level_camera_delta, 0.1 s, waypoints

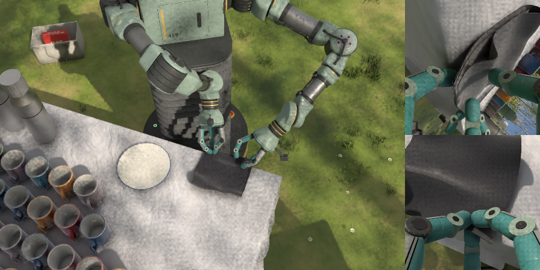R -27 1248 770, 1 69 -72, -87 36 34, 1, tips 0 -9 144, 8 2 144, -8 4 144. L 79 1250 726, -71 58 -39, 15 -41 -90, 36, tips 0 28 145, 22 -13 144, -21 -12 144. Camera 1278, -4 83 56, 100 5 0

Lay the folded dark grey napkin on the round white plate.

R500500500500500500523t500522485i472486477m528484476 L502496500501500499488t500499502i499500502m500500502
